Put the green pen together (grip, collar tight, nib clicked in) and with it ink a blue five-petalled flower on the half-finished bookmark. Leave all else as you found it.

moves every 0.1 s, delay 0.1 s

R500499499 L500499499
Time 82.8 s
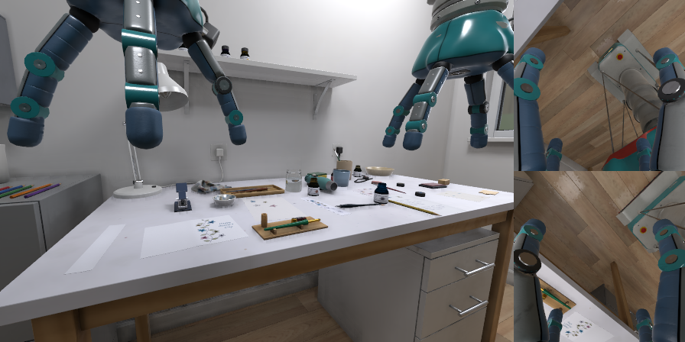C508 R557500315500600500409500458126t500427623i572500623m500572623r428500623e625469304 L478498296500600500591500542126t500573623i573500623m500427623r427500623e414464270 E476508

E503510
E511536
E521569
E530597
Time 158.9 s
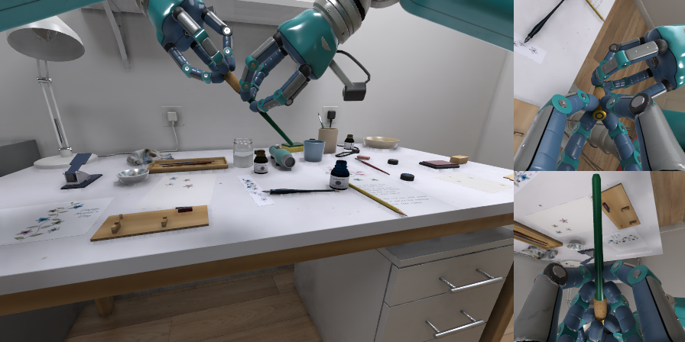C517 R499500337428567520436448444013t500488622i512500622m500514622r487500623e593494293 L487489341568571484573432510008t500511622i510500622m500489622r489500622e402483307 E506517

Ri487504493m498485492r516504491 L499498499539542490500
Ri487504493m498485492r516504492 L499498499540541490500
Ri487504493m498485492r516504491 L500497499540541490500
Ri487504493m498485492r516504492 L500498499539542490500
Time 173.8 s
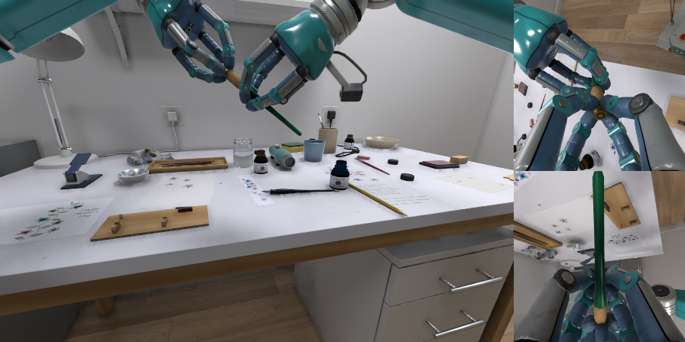C517 R498501338428567520436448444006t500492624i506500624m500511623r492500624e593494293 L487489341568571483465511407007t500511622i510500621m500490622r490500623e407490308 E506517

Rm500515500r488500500 Lt499484490i477502485m497523484r525502482
Rm500506500 Lt499484490i477502484m497523484r525502482
Rm500501500 Lt499484490i477502484m497523484r525502482
Rm500498500 Lt499484490i477502484m497523484r525502482
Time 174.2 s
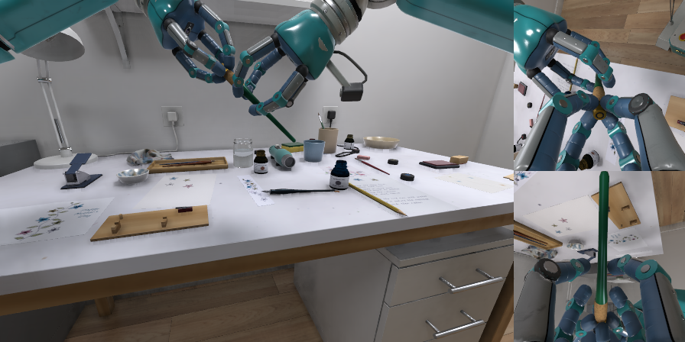C517 R498500338428567520436447444034t500478623i521500623m500525623r479500623e593494293 L487489341568571483465511407007t500511622i510500622m500490622r490500623e407490308 E506517

Rm500498500 Lt499484490i477502484m497523484r525502482
Lt499484490i477502484m497523484r525502482
Rm500499500 Lt499484490i477502484m497523484r525502482
Lt499484490i477502484m497523484r525502482
Lt499484490i477502484m497523484r525502482
R501498498499501498500 Lt499484490i477502484m497523484r525502482
R502497497498501497500 Lt499484490i477502484m497523484r525502482
R503496497498501496500 Lt499484490i477502484m497523484r525502482
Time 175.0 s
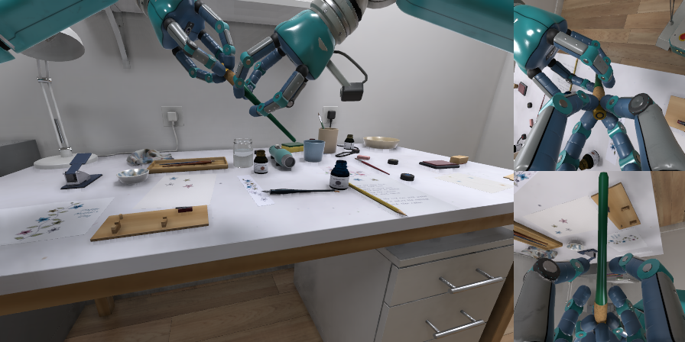C517 R499501337429568520435448445032t500478623i522500623m500523623r478500623e593494293 L487489341568571483465511407007t500511622i510500622m500490622r490500623e407490308 E506517

R504496497498501496500 Lt499484490i477502484m497523484r525502482
Lt499484490i477502484m497523484r525502482
Lt499484490i477502484m497523484r525502482
Lt499484490i477502484m497523484r525502482
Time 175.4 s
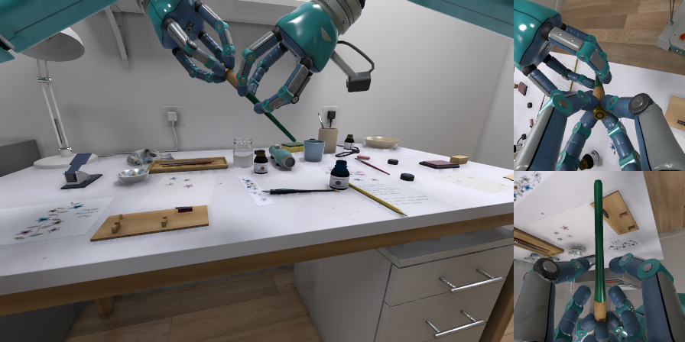C517 R500500337433572519432450447032t500478623i522500623m500523623r478500623e593491294 L487489341568571483465511407007t500511622i510500622m500490622r490500623e407490308 E506517

Lt499484490i477502485m497523484r526502482
Lt499484490i477502485m497523484r526502482
Lt499484490i477502485m497523484r526502482
R499497499t500504500i497500500m500497500r504500500 Lt499484490i477502484m497523484r525502482
Rt500505500i496500500m500496500r505500500 Lt499484490i477502484m497523484r525502482
